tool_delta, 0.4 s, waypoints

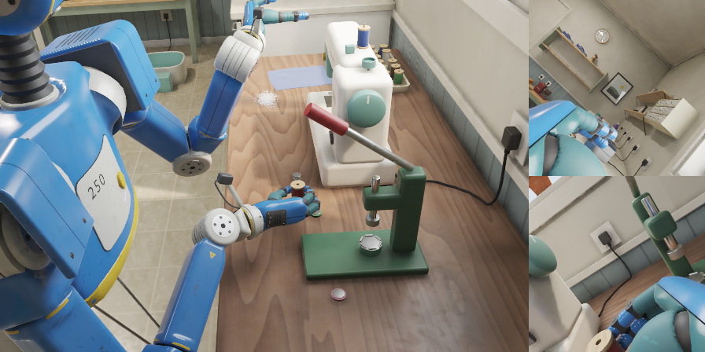R 38 634 855, 28 24 93, 96 0 -29, 21, tips 15 28 124, 21 64 125, 4 65 125. L 33 337 1141, 83 -5 55, 55 18 -82, 96, tips 15 12 123, 21 -106 124, 4 -106 125. Camera 716, -3 57 82, 100 5 0

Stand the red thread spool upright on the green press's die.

R476585397450499512486t502518495i500487496m500495499 L500500500500500500500
